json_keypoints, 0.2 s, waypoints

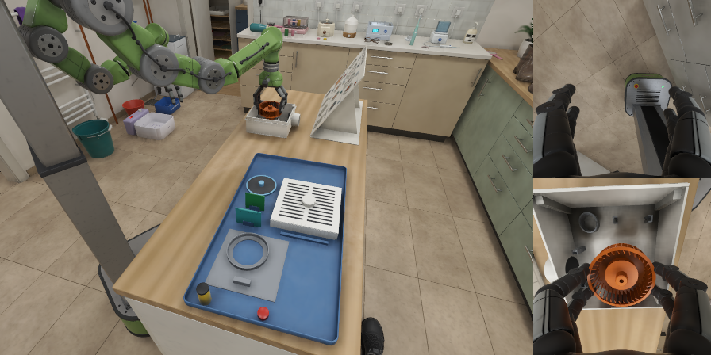R 629 -145 78, 0 0 -100, -55 83 0, 82, tips 19 -50 147, 18 48 147, -18 47 147, -18 -49 147. L 373 268 56, 0 0 -100, 0 -100 0, 126, tips 18 74 147, 18 -74 147, -18 -74 147, -18 74 147. Base. Camera -90 -942 581, 51 58 -64, 76 -65 1
{"right": {"points": [629.2, -145.4, 198.0, 657.5, -187.9, 78.0, 600.9, -102.8, 78.1], "thumb": [18.9, -50.0, 146.8], "index": [18.4, 48.2, 146.8], "middle": [-18.4, 47.4, 146.6], "ring": [-18.4, -48.8, 146.7]}, "left": {"points": [373.0, 268.1, 176.1, 372.8, 195.0, 56.2, 372.9, 341.1, 56.1], "thumb": [18.4, 74.0, 146.6], "index": [18.4, -74.1, 146.5], "middle": [-18.4, -74.1, 146.5], "ring": [-18.4, 74.1, 146.5]}, "base": [0.0, 0.0, 0.000]}

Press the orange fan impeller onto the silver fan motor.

{"right": {"points": [628.4, -144.7, 188.2, 652.5, -181.0, 68.2, 604.3, -108.4, 68.2], "thumb": [18.1, -25.5, 144.6], "index": [20.4, 12.2, 140.8], "middle": [-16.4, 11.4, 139.6], "ring": [-16.4, -11.8, 140.7]}, "left": {"points": [373.0, 268.1, 176.1, 373.0, 195.1, 56.1, 373.1, 341.2, 56.1]}, "base": [0.0, -0.1, 0.000]}
